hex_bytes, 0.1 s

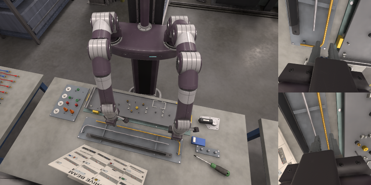R -168 924 327, 0 100 1, 23 -1 97, 25. L 181 926 244, 1 100 1, 24 -1 97, 24. Base. Camera 1015, -2 87 50, 100 2 0

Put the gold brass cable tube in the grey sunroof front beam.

7FC803844800800800BCE8017FE846800800800BE2800800800
